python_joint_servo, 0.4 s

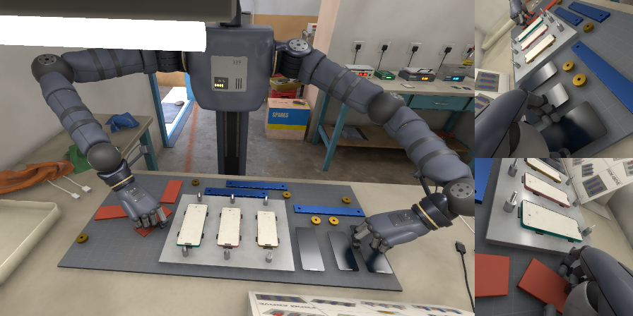R joints 90 54 -118 102 95 -26 -17, 512 -188 4, 0 0 -100, 52 85 0, 25, tips 16 19 106, 17 76 107, 6 43 69, -10 40 61, -21 39 55. L joints 66 51 -69 52 114 -85 -96, 564 392 30, 0 0 -100, 1 100 0, 40, tips 15 -19 124, 23 -73 125, 6 -75 125, -10 -43 56, -22 -42 51. Torso joints 655. Base. Camera 899 58 533, -80 -2 -60, -4 100 2
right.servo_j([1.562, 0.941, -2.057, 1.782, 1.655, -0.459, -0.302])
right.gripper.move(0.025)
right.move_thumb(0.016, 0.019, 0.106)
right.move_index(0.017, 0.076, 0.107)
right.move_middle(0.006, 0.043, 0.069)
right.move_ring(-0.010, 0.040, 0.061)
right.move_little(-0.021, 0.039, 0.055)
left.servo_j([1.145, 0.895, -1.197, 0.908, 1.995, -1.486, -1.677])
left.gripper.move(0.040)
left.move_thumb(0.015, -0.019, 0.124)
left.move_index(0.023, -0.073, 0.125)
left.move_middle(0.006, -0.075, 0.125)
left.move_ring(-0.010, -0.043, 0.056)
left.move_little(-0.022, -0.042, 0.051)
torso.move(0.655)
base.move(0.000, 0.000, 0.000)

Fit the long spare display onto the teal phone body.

right.servo_j([1.598, 0.983, -2.039, 1.819, 1.673, -0.505, -0.313])
right.gripper.move(0.010)
right.move_thumb(0.016, 0.027, 0.105)
right.move_index(0.017, 0.068, 0.105)
right.move_middle(0.006, 0.043, 0.064)
right.move_ring(-0.010, 0.041, 0.057)
right.move_little(-0.021, 0.040, 0.052)
left.servo_j([1.162, 0.920, -1.188, 1.002, 1.986, -1.483, -1.596])
left.gripper.move(0.025)
left.move_thumb(0.016, -0.029, 0.122)
left.move_index(0.023, -0.070, 0.124)
left.move_middle(0.006, -0.070, 0.124)
